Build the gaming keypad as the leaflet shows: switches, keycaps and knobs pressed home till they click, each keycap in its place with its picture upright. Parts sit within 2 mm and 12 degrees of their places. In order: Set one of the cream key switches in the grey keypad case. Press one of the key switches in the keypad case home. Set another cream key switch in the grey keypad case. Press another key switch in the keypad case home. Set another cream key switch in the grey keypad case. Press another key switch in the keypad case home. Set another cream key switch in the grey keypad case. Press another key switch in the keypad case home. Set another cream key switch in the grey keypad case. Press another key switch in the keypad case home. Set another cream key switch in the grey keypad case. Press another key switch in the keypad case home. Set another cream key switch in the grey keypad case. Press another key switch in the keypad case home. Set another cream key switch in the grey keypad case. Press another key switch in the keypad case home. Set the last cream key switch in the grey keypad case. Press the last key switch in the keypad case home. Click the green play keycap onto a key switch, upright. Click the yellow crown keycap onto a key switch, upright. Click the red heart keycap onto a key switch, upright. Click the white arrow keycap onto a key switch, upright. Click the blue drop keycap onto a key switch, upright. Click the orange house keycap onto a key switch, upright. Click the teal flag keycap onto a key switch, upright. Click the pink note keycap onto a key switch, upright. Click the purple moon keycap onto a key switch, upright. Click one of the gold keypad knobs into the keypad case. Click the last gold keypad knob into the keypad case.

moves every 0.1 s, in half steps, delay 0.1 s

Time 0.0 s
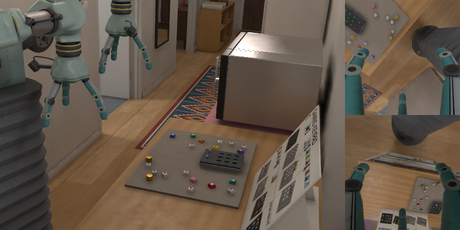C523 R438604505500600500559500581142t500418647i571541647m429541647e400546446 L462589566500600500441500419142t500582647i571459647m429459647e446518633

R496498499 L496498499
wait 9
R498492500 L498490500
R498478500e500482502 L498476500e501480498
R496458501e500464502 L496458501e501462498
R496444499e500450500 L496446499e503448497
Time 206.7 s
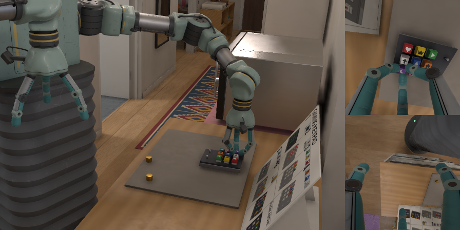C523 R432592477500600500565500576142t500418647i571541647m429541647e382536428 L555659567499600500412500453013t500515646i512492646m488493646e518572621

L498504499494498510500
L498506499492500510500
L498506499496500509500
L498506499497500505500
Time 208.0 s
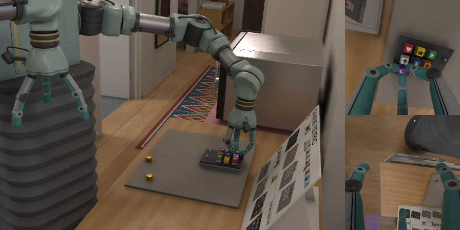C523 R432592477500600500565500576142t500418647i571541647m429541647e382536428 L555658567496600498413496451017t500516646i514491646m485491646e518572621

L493472498504498491500t500504500i503498500m497499500
L484472500501494498500t500507500i506497500m494497500
L473474498500490500500
L477482499500490500500t500504500
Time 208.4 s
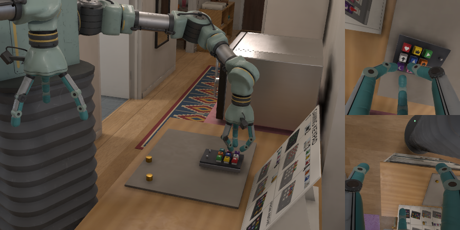C523 R432592477500600500565500576142t500418647i571541647m429541647e382536428 L553654567500600500415500448028t500523646i519489646m481489646e518570623

L485490499t500502500i502499500
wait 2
Lm499499500
L496496499
L485496499500494500500
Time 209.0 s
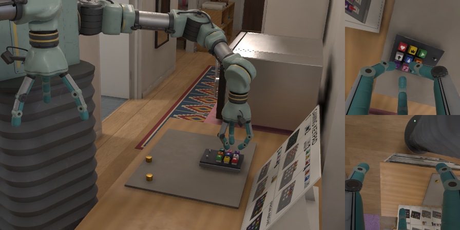C523 R432592477500600500565500576142t500418647i571541647m429541647e382536428 L552653567500600500416500446032t500524646i520488646m479488646e518569624

L469496499500488500500
L440496498500476500500
L415496498500466500500e493494522
L394498496500460500500e492496525
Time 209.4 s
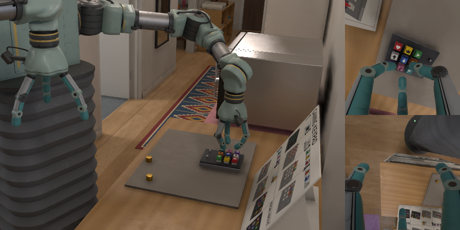C523 R432592477500600500565500576142t500418647i571541647m429541647e382536428 L545653566500600500422500438033t500524646i521488646m479488646e517569627

L386498496500458500500e491504523
L381496493500458500500
L381496493500458500500
L383496493500458500500
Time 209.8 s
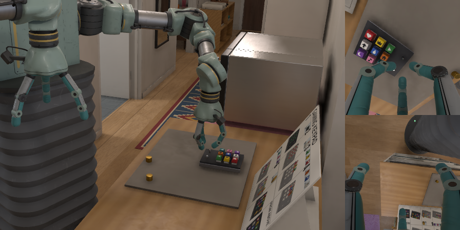C523 R432592477500600500565500576142t500418647i571541647m429541647e382536428 L525653566501600500441500419033t500524646i521488646m479488646e515570632

L384498495500456502500
L383498493500456502500
L383500493500456502500
L386504494500458500500
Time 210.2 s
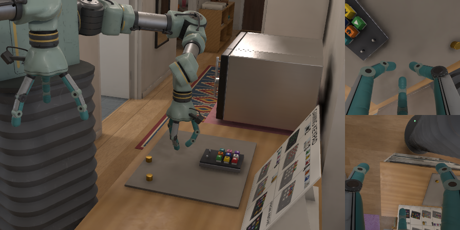C523 R432592477500600500565500576142t500418647i571541647m429541647e382536428 L503653565500600500465500406033t500524646i521488646m479488646e515574630

L394512495500458500500
L417522495500462500500
L444530497500466502500
L471528499500476502500
